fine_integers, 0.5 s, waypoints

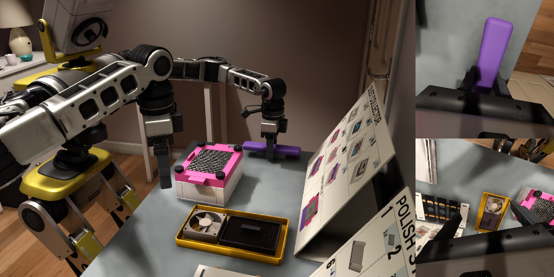R 385 -198 1004, 0 0 -100, -51 86 0, 110. L 505 268 819, 0 0 -100, -1 100 0, 37. Base. Camera 710 -734 1351, -35 83 -43, 93 36 -6
38529,-19824,100406,-8221,30298,32,10975,50537,26829,81897,115,-31376,4,3746,0,0,0

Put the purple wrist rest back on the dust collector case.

38521,-19817,100403,-8221,30298,35,10975,49374,25712,92956,1461,-31368,28,3063,-11,-1,1
